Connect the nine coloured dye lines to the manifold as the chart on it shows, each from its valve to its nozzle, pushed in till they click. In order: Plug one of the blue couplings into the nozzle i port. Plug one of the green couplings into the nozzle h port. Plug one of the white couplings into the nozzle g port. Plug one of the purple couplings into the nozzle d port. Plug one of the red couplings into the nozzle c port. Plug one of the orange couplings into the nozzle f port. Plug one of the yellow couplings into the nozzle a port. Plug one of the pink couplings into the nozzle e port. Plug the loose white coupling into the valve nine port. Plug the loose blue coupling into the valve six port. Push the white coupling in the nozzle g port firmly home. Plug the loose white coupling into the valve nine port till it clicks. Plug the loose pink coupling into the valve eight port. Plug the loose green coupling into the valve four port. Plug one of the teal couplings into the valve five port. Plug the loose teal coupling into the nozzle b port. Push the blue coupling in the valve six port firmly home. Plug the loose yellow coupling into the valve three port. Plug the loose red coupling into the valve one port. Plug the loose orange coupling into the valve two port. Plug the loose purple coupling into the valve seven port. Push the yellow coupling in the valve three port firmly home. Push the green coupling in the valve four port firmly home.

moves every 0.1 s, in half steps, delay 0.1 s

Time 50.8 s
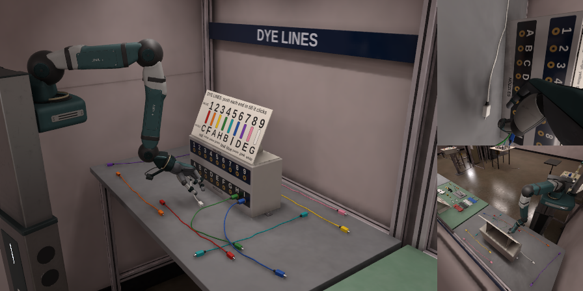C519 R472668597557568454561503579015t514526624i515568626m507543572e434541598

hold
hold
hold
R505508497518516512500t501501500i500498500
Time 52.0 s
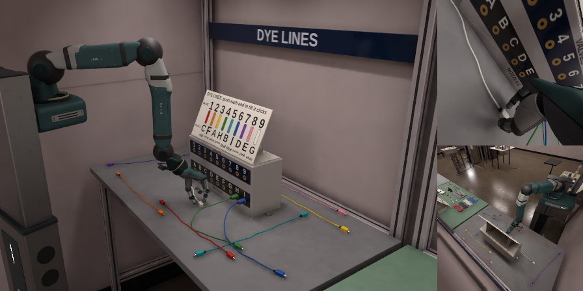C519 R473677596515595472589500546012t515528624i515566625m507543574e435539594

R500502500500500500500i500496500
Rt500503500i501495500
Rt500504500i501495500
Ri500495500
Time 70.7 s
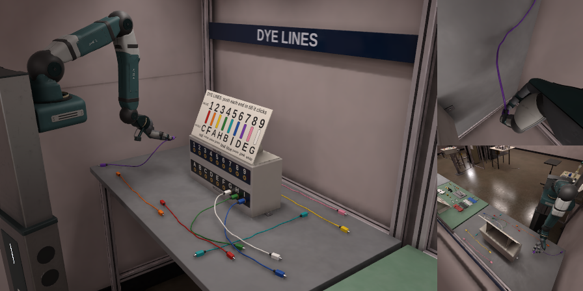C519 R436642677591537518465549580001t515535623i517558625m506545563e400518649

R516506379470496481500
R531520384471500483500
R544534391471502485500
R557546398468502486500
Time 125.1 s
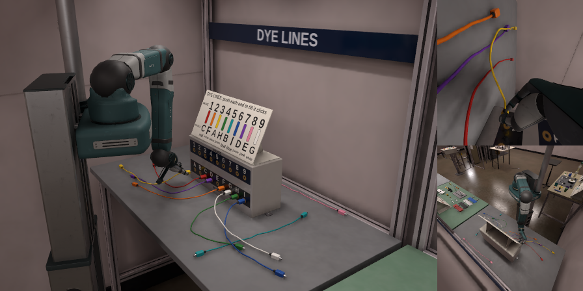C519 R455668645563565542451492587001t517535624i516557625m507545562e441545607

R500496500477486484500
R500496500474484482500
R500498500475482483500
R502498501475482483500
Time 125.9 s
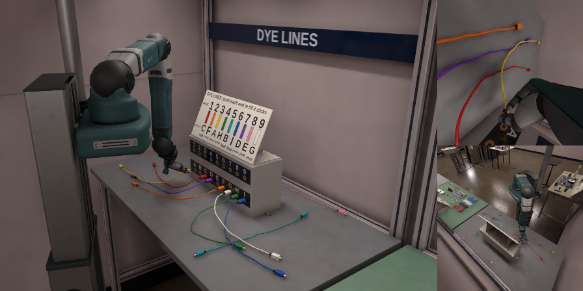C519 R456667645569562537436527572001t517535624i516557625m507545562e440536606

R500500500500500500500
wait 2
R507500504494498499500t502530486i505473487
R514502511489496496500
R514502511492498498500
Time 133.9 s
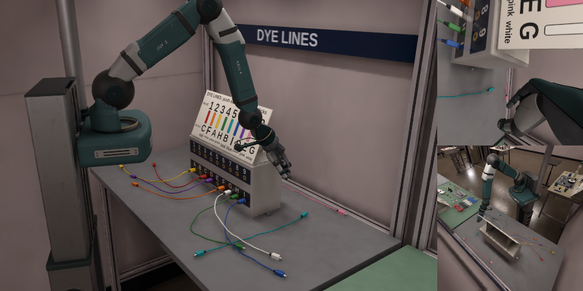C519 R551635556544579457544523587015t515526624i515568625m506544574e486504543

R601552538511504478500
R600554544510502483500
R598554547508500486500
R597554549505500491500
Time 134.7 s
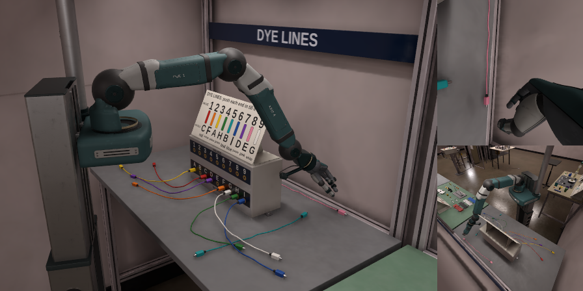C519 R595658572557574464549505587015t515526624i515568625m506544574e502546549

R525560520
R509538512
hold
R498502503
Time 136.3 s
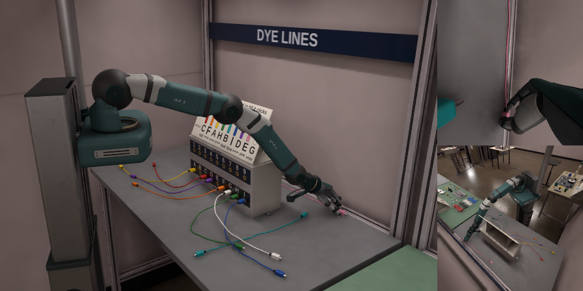C519 R601680578561572466549499587008t515531624i515564625m506544574e500576550

R500502500t501504500i501495500
Rt501505500i501495500
Rt501506498i501494498
R500502500500500500500t502516494i503483493m500500498
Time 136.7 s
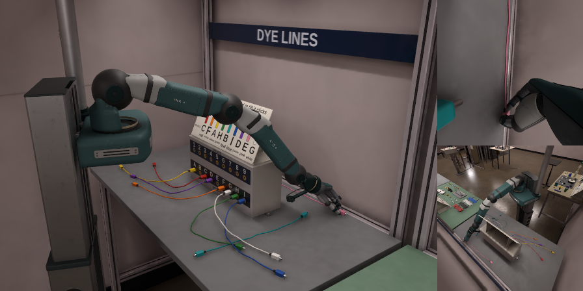C519 R601679579561572467549499587004t515533625i516561626m506544574e500576550

Rt503526489i505474488m500500497
Rt504528487i505474487
R499502497t504525490i505477490m500500497
Rt503517494i503484494m500500497
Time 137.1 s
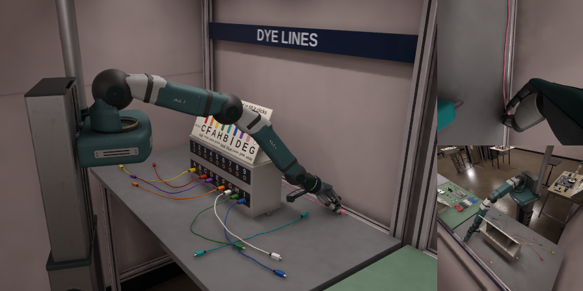C519 R601680579561572467549499587001t514535624i516558625m506544572e499576550

Rt503512496i502489496m500500497
Rt503516494i502486495m500500497
R500486500t504520492i503482493m500500497
R501462498t504523491i504480492m500500497
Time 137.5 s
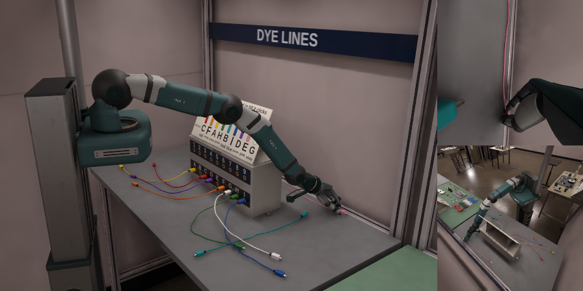C519 R601680578561572467549499587002t514535624i516559625m506544568e500576550

R501430494t503520492i503482493m500500497
R497404486t503513496i501489496m500500497
R494386480497502501500t504515495i500486495
R493382473495502504500t505518494i502483494m500501498
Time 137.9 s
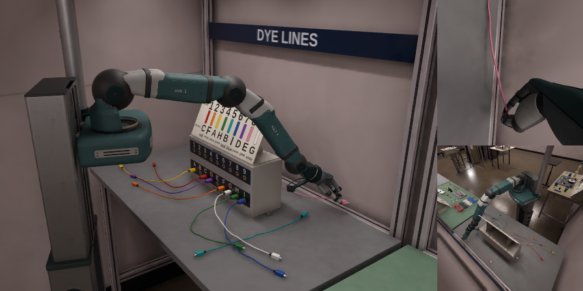C519 R601666577561572466549499587001t513535624i516559625m506544564e502559550

R490382466494502506500t505521492i503481492
R484384460492502509500t506524490i504478490
R476388455491502511500t506527488i505476488
R466394447489502514500t506528487i505475488
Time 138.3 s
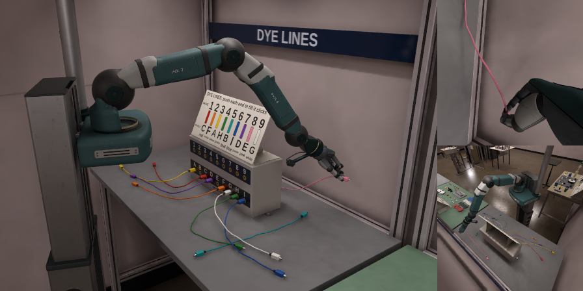C519 R598640571558572463550504587002t514535624i516558625m506545562e500532547

R459400440487500518500
R451406438487500522500
R445414432487500525500
R442418430486500527500
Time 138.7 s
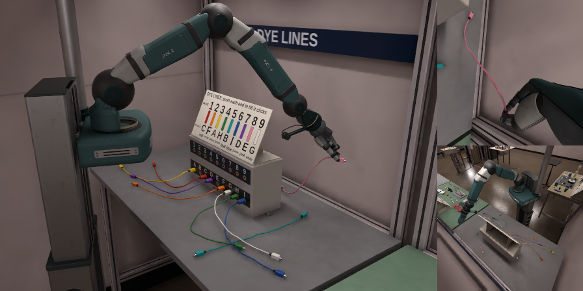C519 R588619559550575456548518586001t514536624i516558625m506545562e491509541

R438422428487500529500
R435424426489502531500
R435426426489502531500
R435428426489502531500
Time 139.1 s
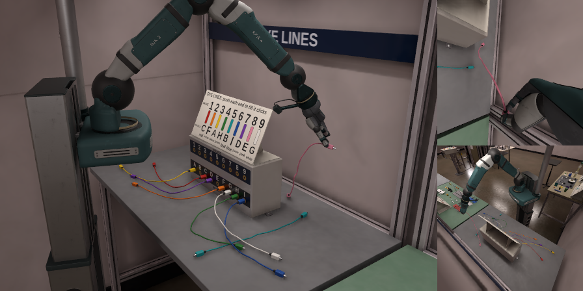C519 R574602544534579449543535583001t515536624i516558625m506545562e479493534

R433430425491502530500
R433428425492502528500
R433428425493502526500
R434428423494504525500
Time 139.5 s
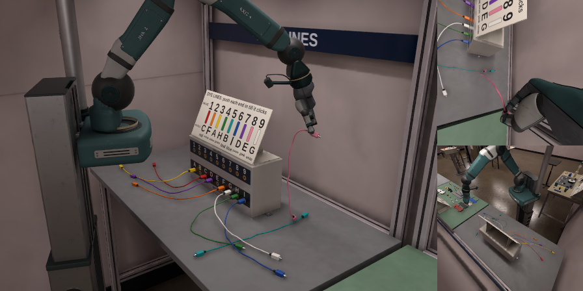C519 R559586529518581443535549580001t515536624i516558625m506545562e467484528

R426438432497502521500
R416452449498500520500
R417486490498490515500
R428532538498478511500
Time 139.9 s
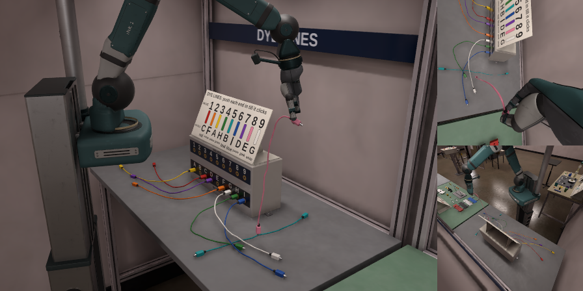C519 R542573515505580441528556578001t515536624i516558625m506545562e454477524

R437564570498470508500
R444574581498466503500t505524490i504479491
R446574582497466501500t506526488i505477489
R443572583499464497500t506528487i505475488
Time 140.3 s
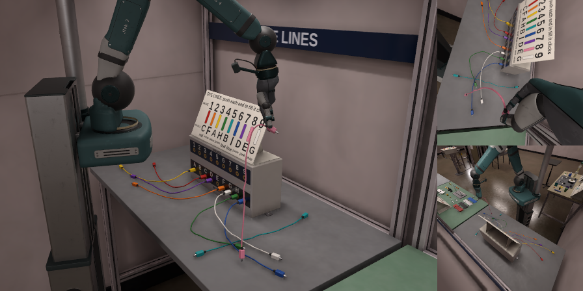C519 R528584528514580441508558581001t515536624i516558625m506545562e449475527

R444574585499462495500
R444574585500462493500
R444574585501462491500
R441574586502460489500
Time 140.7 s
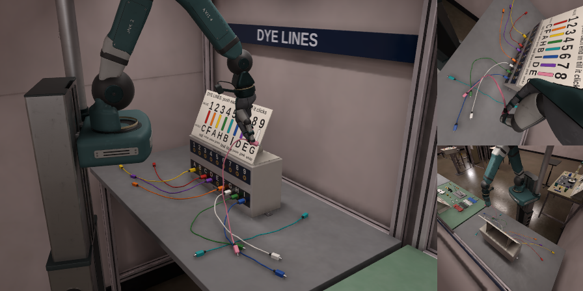C519 R516601545532578447487559580001t515536624i516558625m506545562e451476533

R441574586503458488500
R439574587504458486500
R439574587504458489500
R439574587504458489500
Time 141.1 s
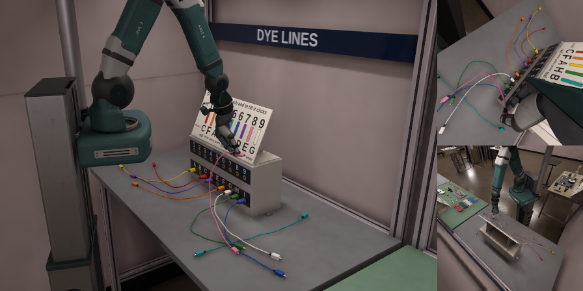C519 R505617563553575462468560573001t515536624i516558625m506545562e456480544

R440574585503458490500
R440574585504460493500
R437576586504462493500
R437574586503462495500
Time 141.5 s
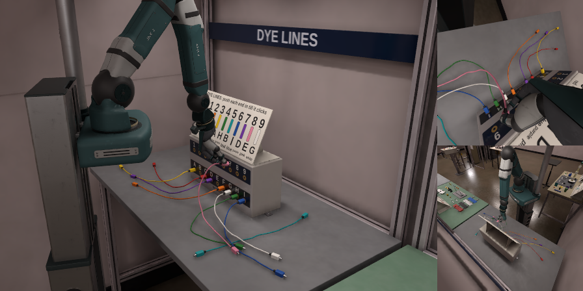C519 R494633580567572482451561562001t515536624i516558625m506545562e461490562

R436574583503464495500
R435576580507466492500
R444580574509472493500
R463586566510480495500
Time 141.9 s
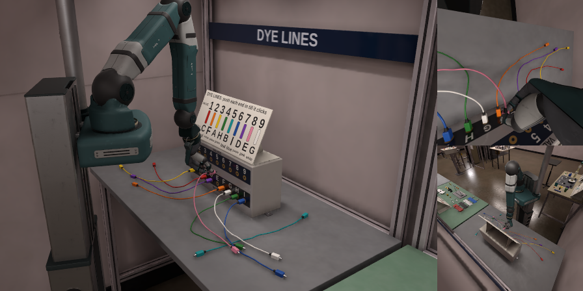C519 R481649598573569503439563549001t515536624i516558625m506545562e460506582

R486574547
R506550525
R512532512503502499500
R510522506503504499500t504524490i504479491
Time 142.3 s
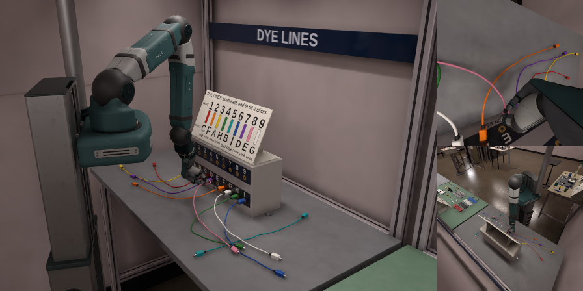C519 R479665608574566512437562546001t515536624i516558625m506545562e460522592

R507512504t503517494i502486495
Rt503512496i502490497
hold
hold
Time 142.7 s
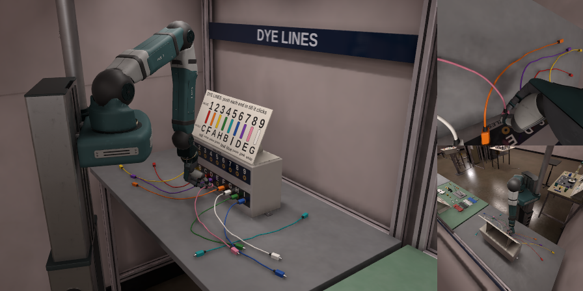C519 R480668609574566511438562547002t515535624i516559625m506545562e461525593

R500500500
hold
hold
R502500501
R507500504504504500500
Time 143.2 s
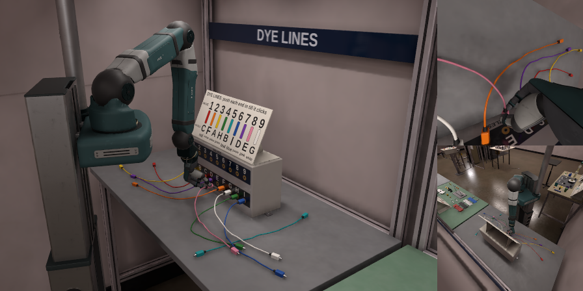C519 R480668609574566511438562547002t516535624i516559625m506545562e461525593

R513500510507510500500
R513500510
R510500506
R510500506500502500500
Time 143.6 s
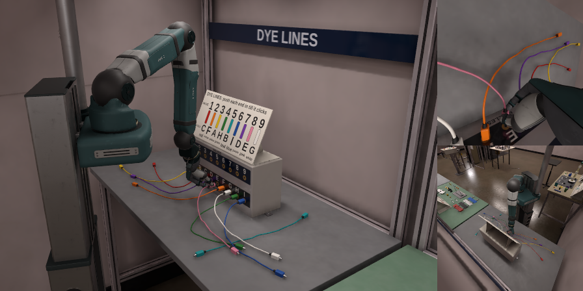C519 R483668610575566510440560552002t516535624i516559625m506545562e462526593

R509500508
R511498509t501514495i501487495
R511498509t501517494i502484494
R508500507t500519493i503481492
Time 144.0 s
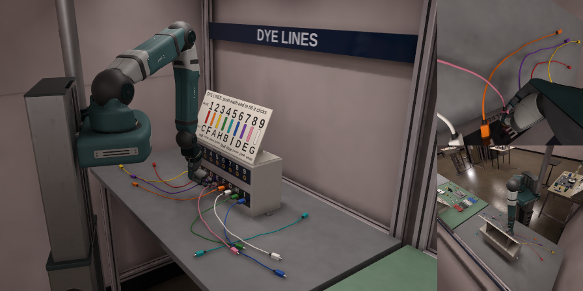C519 R484668611575566509440560553001t518536623i516559625m506545562e462526593

Rt499521492i504478491
Rt499523490i505476489
Rt498525489i505473487
Rt498523489
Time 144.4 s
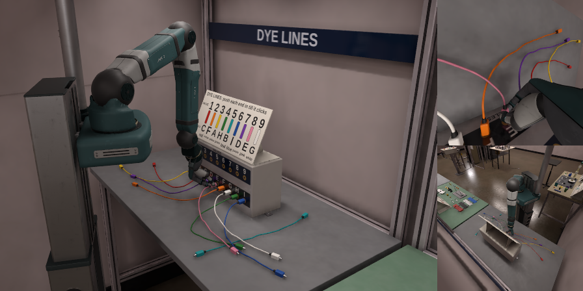C519 R485668612575566509440561553000t520539623i516558625m506545562e462526593

hold
Rt498526487i506470484
R502500504t498528486i506468483
hold
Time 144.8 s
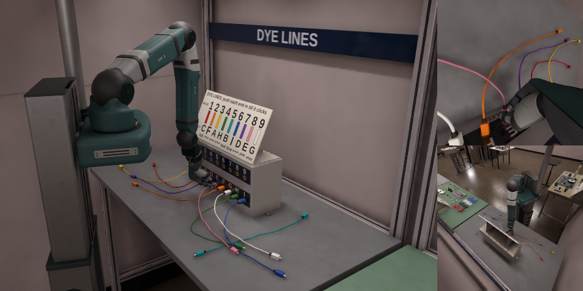C519 R485668612575566509440561553000t520539623i516559625m506545562e463526592

R508498507503502499500
R511498509
R513498513
R514500511500500500500
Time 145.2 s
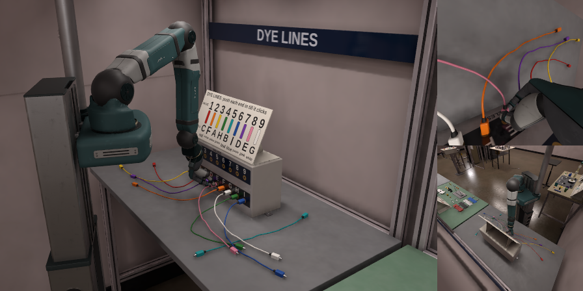C519 R485667612575566509441560554000t520539623i516559625m506545562e463526592

R516500512t496528486
R515500514
R515498514
Rt500529485
